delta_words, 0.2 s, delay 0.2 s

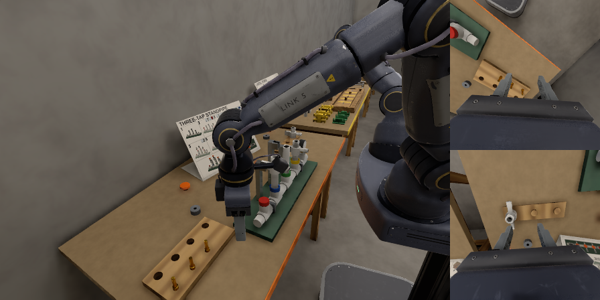R 335 465 1276, 0 100 -1, -55 0 -84, 52. L 0 387 398, 0 100 0, -4 0 -100, 55. Base. Camera 628, -4 45 89, 100 9 0

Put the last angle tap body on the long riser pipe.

R right 23 down 53 away 45 tipaway 0 L away 1 B500500500
